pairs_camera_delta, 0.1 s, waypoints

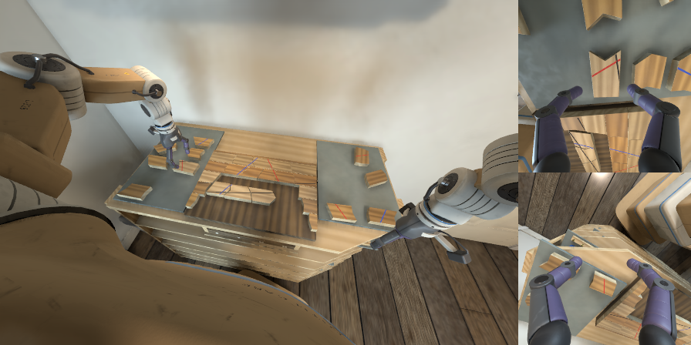R 347 181 463, 0 63 78, -94 26 -21, 68, tips 0 -43 146, 0 42 146. L -320 -59 718, 0 63 78, 25 -75 61, 68, tips 0 43 146, 0 -42 146. Base. Camera 603, 0 -63 -78

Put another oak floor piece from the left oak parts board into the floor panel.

R: position x=+0 y=+0 z=+0 rotation rx=-0.1 ry=+0.2 rz=+0.2 grip=+1 thumb thumb_x=+0 thumb_y=-1 thumb_z=+0 index index_x=+0 index_y=+0 index_z=+0 | L: position x=+1 y=+5 z=+6 rotation rx=+0.3 ry=-0.1 rz=+0.1 grip=+1 index index_x=+0 index_y=-1 index_z=+0 | base forward=+0 left=+0 turn_left=+0.0
